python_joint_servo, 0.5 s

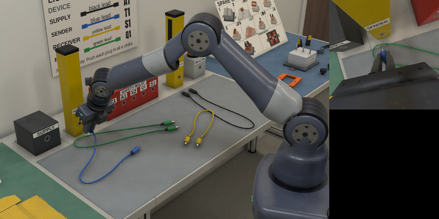R joints 1 57 59 -19 41 41, 726 -63 858, 39 -23 -89, -50 -86 0, 14. Torso joints 455. Base. Camera 147 1142 1660, 23 -84 -49, -97 -25 -1
arm.servo_j([0.022, 0.995, 1.034, -0.336, 0.722, 0.715])
arm.gripper.move(0.014)
torso.move(0.455)
base.move(0.000, 0.000, 0.000)

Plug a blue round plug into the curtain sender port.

arm.servo_j([0.031, 1.012, 1.010, -0.315, 0.718, 0.666])
arm.gripper.move(0.000)
